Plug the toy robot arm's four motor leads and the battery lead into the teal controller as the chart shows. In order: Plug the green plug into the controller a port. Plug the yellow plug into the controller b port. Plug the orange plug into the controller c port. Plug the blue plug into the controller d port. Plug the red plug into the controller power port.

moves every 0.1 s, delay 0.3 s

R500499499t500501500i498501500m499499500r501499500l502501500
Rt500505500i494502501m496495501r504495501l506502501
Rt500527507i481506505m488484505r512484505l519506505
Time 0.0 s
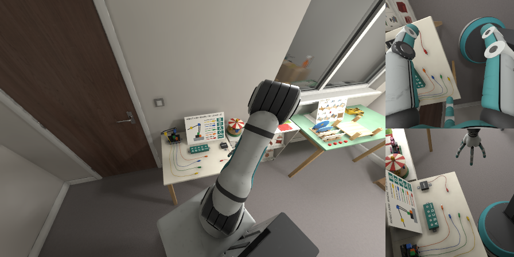C545 R585696369500600500415500448158t500410647i585472647m553573647r447573647l415472647e551552318

Rt500532507i481506505m488484505r512484505l519506505
Rt500532505i481506504m488483504r512483504l519506504
Rt500536498i481506502m488483502r512483502l519506502
Rt500538492i481506501m488483501r512483501l519506501
Rt500538486i482506499m488484499r512484499l518506499
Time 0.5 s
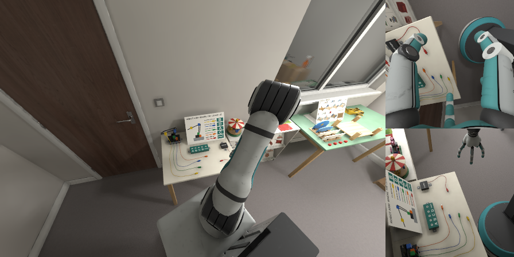C545 R585696369500600500415500448129t500432652i571477651m544561651r456561651l429477651e552552318

Rt500535480i486505498m488484498r512484498l514505498
Rt500529480i490503498m488484497r512484497l510503498
Rt500522483i492503497m489484495r511484495l508503497
Rt500518486i493502497m489485494r511485494l507502497
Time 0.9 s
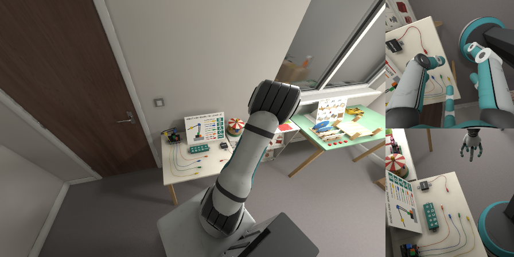C545 R585696369500600500415500448066t500478646i549484652m530541652r470541652l451484652e552552318

Rt500516486i494502497m489485493r511485493l506502497
Rt500515481i496501498m490486492r510486492l504501498
Rt500512480m490486491r510486491
Rm491487490r509487490
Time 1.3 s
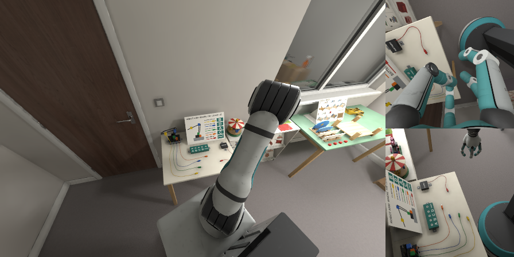C545 R585696369500600500415500448028t500511624i537488649m516522647r484522647l463488649e552552318

R499499499m491488489r509488489
Rm490489488r510489488
R499499499m489491488r511491488
Rm488492488r512492488
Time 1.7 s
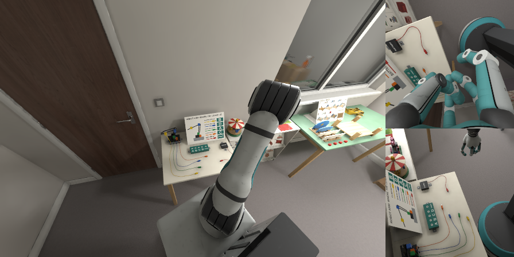C545 R585696369500600500415500448013t500527602i534489647m506506638r494506638l466489647e552552318

Rm488493487r512493487
Rm487494487r513494487
Rm487494487r513494487
Rm486495487r514495487
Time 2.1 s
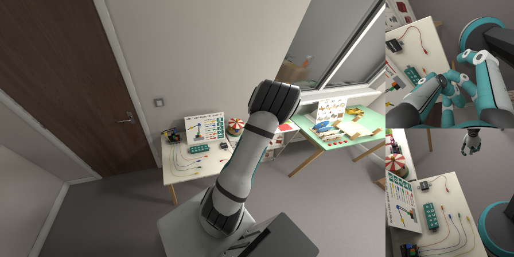C545 R585696369500600500415500448011t500528600i534489647m505496631r495496631l466489647e551552317

Rm486496487r514496487
Rm486496487r514496487
Rm486496487r514496487
R499503499m486497487r514497487e500504500
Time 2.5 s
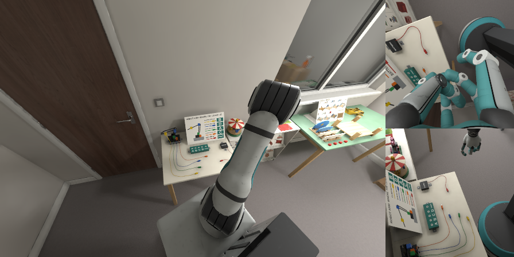C545 R585696369500600500415500448016t500528600i534489647m505491626r495491626l466489647e551552317

R499509499m486497487r515497487e500510500
R500516499m486497487r515497487e500517500
R500522499m486497487r515497487e501521501
R500525499m486497487e502523503
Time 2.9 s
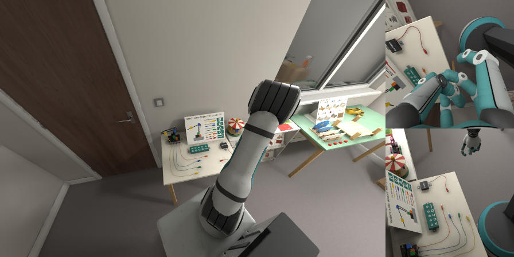C546 R587695372500600500414500448018t500528600i534489647m505489623r495490624l466489647e553551321

R499522499m486497487r514497487e501521502
R499519499m486498487r514497487e500520500
R499518499m486498487r514498487e499520499
R500520499m486498487r514498487e500521500
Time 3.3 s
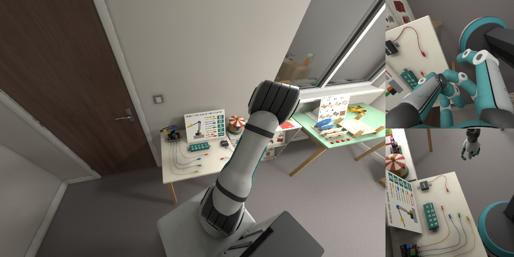C545 R582693372500600500415500448019t500528600i534489647m505488622r495489622l466489647e549547322

R500520500m486498487r514498487e500521500
R500520500m486498487r514498487e500521500
R499520499m486498487r514498487e500520500
R499519499m486498487r514498487e500519500
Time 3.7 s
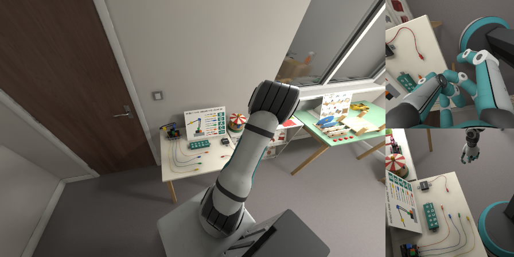C544 R584692374500600500414500448020t500528600i534489647m505488620r495488620l466489647e550546324

R500517499m486498487r514498487e499519499
R500514499m486498487r514498487e498518496
R500508499m486498487r514498487e498511496
hold
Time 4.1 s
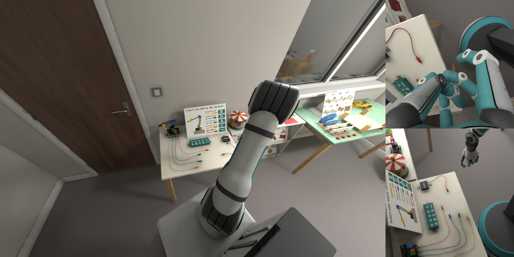C546 R586695367500600500414500448021t500528600i534489647m505487619r495488619l466489647e553549317

Rm487498487r514498487
hold
R499500500m487498487r513498487
Rm487498487r513498487
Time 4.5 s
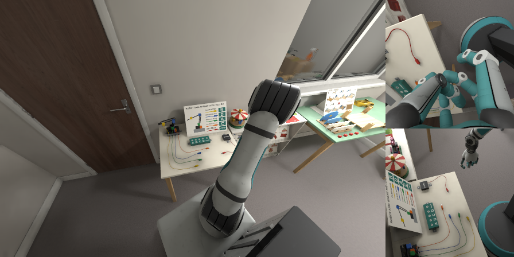C545 R588692372500600500415500448021t500528600i534489647m505487618r495488618l466489647e554548320

R497500500r513498487
R494500500501501499500m487499487r513498487
R489500501501501498500
R485501503501501497500m487499487r513498487
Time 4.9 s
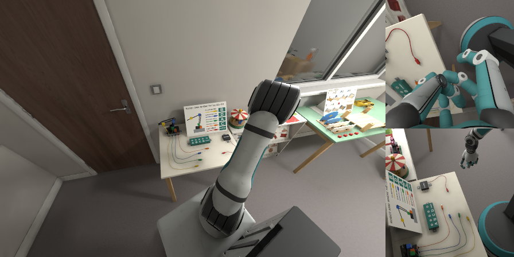C545 R587692371500600500414500448022t500528600i534489647m505487617r495487617l466489647e553548320

R480502505501502497500m487499487
R475501507501503496500r513498487
R470502508501503495500m487499487
R467503509502503495500
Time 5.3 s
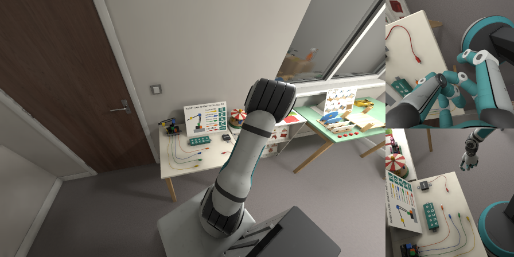C545 R581692372503600501414503450022t500528599i534489647m505486616r495487616l466489647e550547320

R465505509502503494500
R464506510503503494500
R464507510503504494500
R465507508502504494500
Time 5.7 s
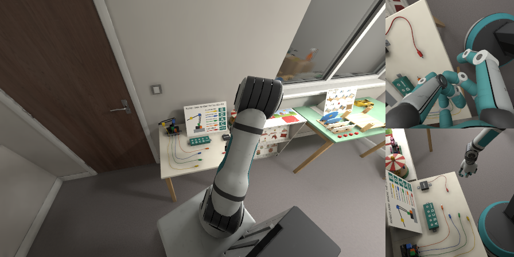C545 R568693376511599503412511454022t500528599i534489647m505486616r495487616l466489647e543546322

R466507508502504493500
R468508509503504493500m487499487
R469508509503505494500r513499487
R471509508503505494500
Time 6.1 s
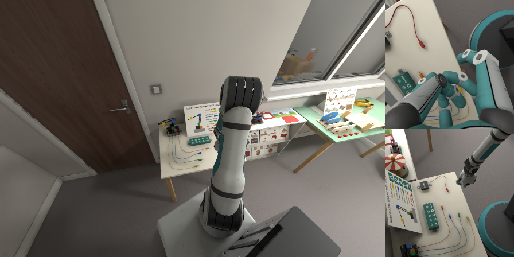C545 R553697381521598505411522459022t500528599i534489647m505486615r495487616l466489647e534547326

R472510507503504494500
R473511506502504494500
R475510505502504493500
R477510505503504493500m487499487
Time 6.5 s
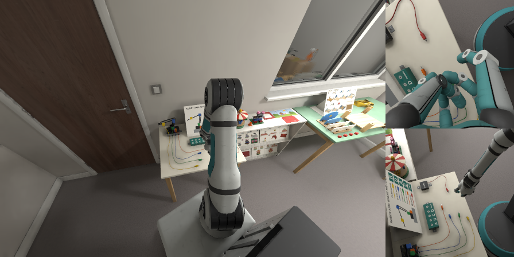C545 R540701385532594507412533466022t500528599i534489647m505486615r495487616l466489647e524551332

R478511505503504494500
R479512505502504494500
R480513505502504493500
R481513505502504493500m487499487r513499487
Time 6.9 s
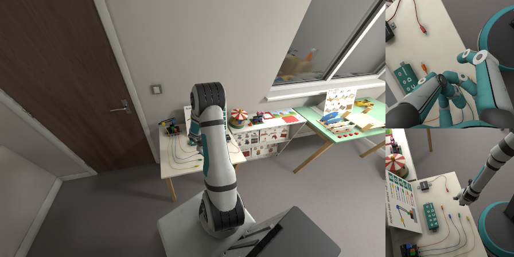C545 R529705387542590508414543473022t500529599i534489647m505486615r495487616l466489647e513557338

R482514505502503494500
R484515504503503494500
R486515504503504493500
R487515504502504493500
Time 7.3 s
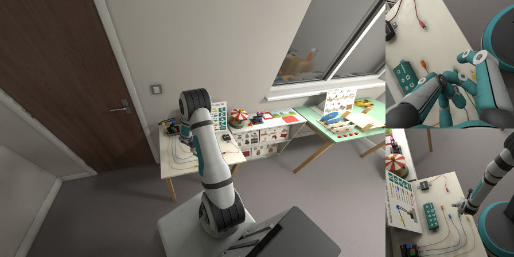C545 R520711390552585508417552479022t500529599i534489647m505486615r495487616l466489647e504565343

R489516503502504494500
R491515503502503494500
R493514503502503495500
R494512502502503496500
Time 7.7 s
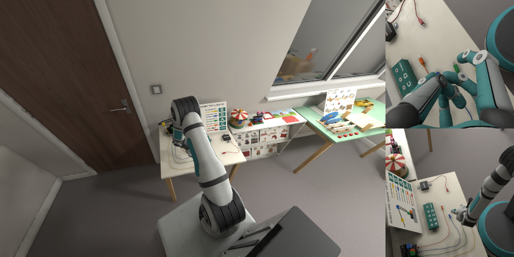C545 R514718392561579507422562486022t500529599i534489647m505486615r495487616l466489647e495575347

R495510501502502496500m487499487
R497509501502502496500
R498507501
R499505500500501499500
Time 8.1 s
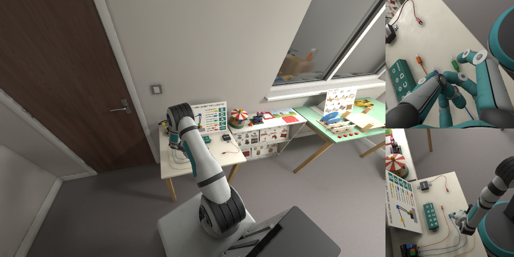C545 R511724393567574506427568492022t500529599i534489647m505486615r495487616l466489647e489585350

R499502500500501499500
R500501500
hold
hold
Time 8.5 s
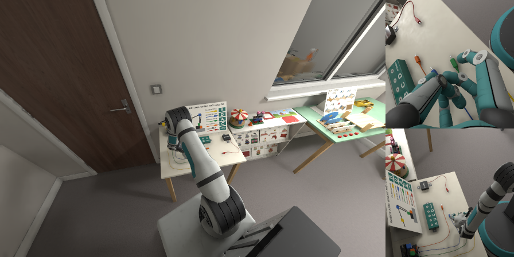C545 R510727394570571506429570494022t500529599i534489647m505487615r495487616l466489647e487590351

hold
hold
R502499500
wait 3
Ri492503502l508503502
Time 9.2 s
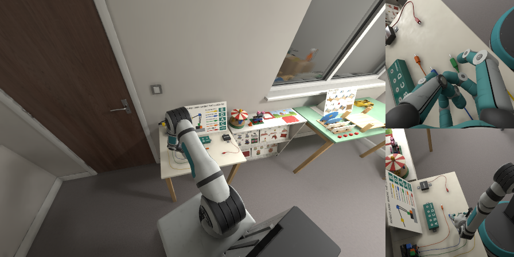C545 R510727394571571506430571494022t500529599i534489647m505487615r495487615l466489647e487591351

hold
Ri492503501l508503501
Ri488504498l512504498
hold
Ri493502498l507502498
